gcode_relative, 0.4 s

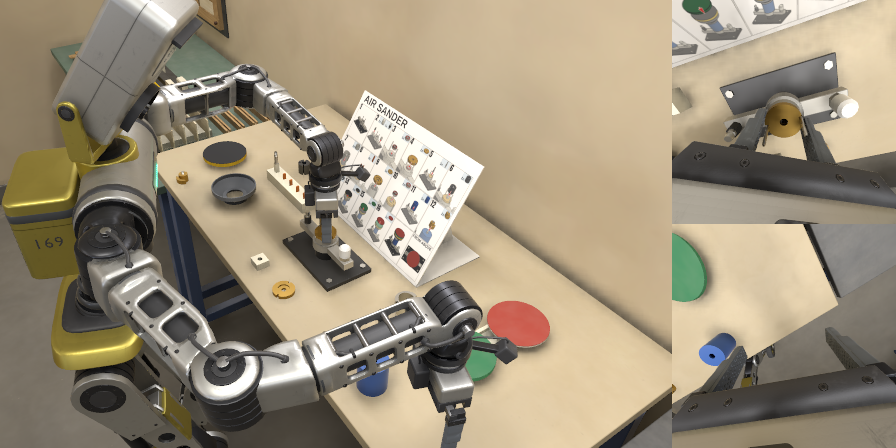R 487 -452 161, 0 0 -100, 0 -100 0, 110. L 439 99 83, 0 -1 -100, -15 -99 1, 49. Base. Camera 220 -947 934, 18 77 -62, 97 -22 0

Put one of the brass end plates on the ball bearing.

T2 G91 G1 X0.3 Y0.1 Z0.0 A0.0 B0.0 C0.0 S64.3
